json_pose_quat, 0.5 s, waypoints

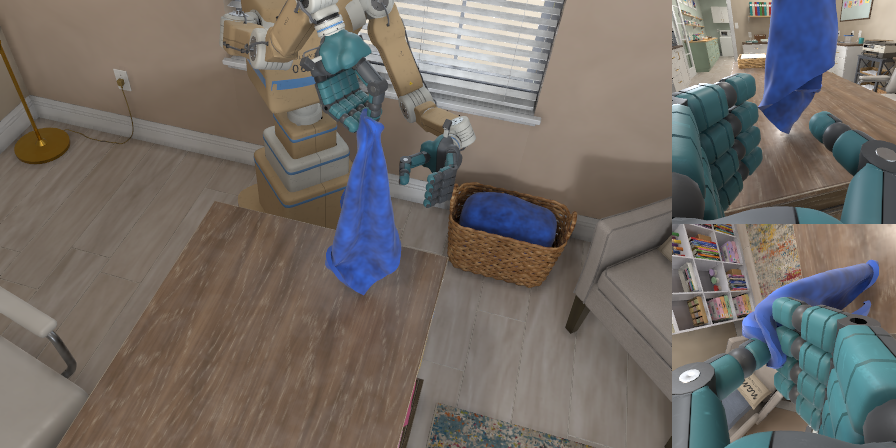R 767 -194 1296, 57 12 -81, -71 -41 -57, 0, tips 0 -26 177, 43 0 182, 14 0 182, -14 0 182, -43 0 182. L 725 10 968, 51 -86 3, -86 -51 0, 51, tips 0 40 180, 43 -37 184, 14 -37 184, -14 -37 184, -43 -37 184. Camera 1728 -751 2145, -61 31 -73, 45 89 0
{"right": {"position": [0.767, -0.194, 1.296], "rotation": [0.213, -0.811, 0.498, -0.222], "gripper": 0.000, "thumb": [0.000, -0.026, 0.177], "index": [0.043, 0.000, 0.182], "middle": [0.014, 0.000, 0.182], "ring": [-0.014, 0.000, 0.182], "little": [-0.043, 0.000, 0.182]}, "left": {"position": [0.725, 0.010, 0.968], "rotation": [0.355, 0.605, -0.343, 0.625], "gripper": 0.051, "thumb": [0.000, 0.040, 0.180], "index": [0.043, -0.037, 0.184], "middle": [0.014, -0.037, 0.184], "ring": [-0.014, -0.037, 0.184], "little": [-0.043, -0.037, 0.184]}}

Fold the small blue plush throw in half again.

{"right": {"position": [0.766, -0.195, 1.296], "thumb": [0.000, -0.010, 0.172], "index": [0.043, -0.007, 0.179], "middle": [0.014, -0.006, 0.179], "ring": [-0.014, -0.007, 0.179], "little": [-0.043, -0.007, 0.179]}, "left": {"position": [0.725, 0.009, 0.968], "index": [0.043, -0.036, 0.184], "middle": [0.014, -0.036, 0.184], "ring": [-0.014, -0.036, 0.184], "little": [-0.043, -0.038, 0.184]}}
